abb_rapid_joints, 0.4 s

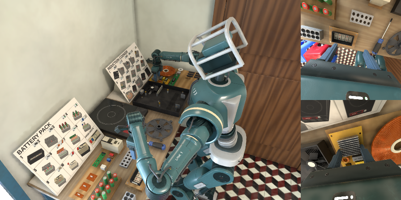R joints 68 50 -68 51 -104 84 -1, 550 -476 832, 0 0 -100, 1 -100 0, 54. L joints 63 81 -54 134 -87 99 52, 312 312 970, 0 -1 -100, 1 -100 1, 80. Torso joints 374. Base. Camera -62 909 1856, 34 -69 -64, -91 -41 -4
T_ROB_R: MoveAbsJ [67.8,49.6,-68.5,50.9,-103.8,84.2,-1.0], vmax, fine, tool0;
T_ROB_R: g_MoveTo 53.8;
T_ROB_L: MoveAbsJ [62.6,81.1,-54.2,133.6,-86.8,98.8,51.9], vmax, fine, tool0;
T_ROB_L: g_MoveTo 80.0;
Set_torso [373.8];
Set_base [0.0,0.0,0.0];

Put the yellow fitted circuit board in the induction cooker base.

T_ROB_R: MoveAbsJ [68.6,50.1,-68.4,51.9,-103.8,85.3,-0.5], vmax, fine, tool0;
T_ROB_R: g_MoveTo 43.7;
T_ROB_L: MoveAbsJ [62.5,81.3,-54.2,133.7,-86.7,98.7,51.9], vmax, fine, tool0;
